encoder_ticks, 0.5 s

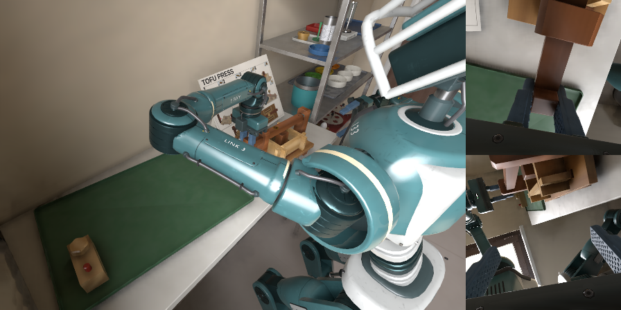R joints 139 117 -142 117 -41 75 -173, 306 -288 960, 15 94 -32, -2 -32 -95, 110. L joints 104 31 -98 108 -79 86 -10, 412 91 957, -1 2 -100, -100 -8 0, 24. Torso joints 349. Base. Camera -54 525 1448, 59 -48 -64, -61 -79 3
3633,3384,427,3379,1577,2896,85,110,3226,2403,928,3275,1146,3029,1933,24,349,0,0,2048

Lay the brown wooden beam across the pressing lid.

3633,3384,428,3379,1577,2896,85,110,3225,2395,930,3271,1147,3027,1938,0,349,0,0,2048
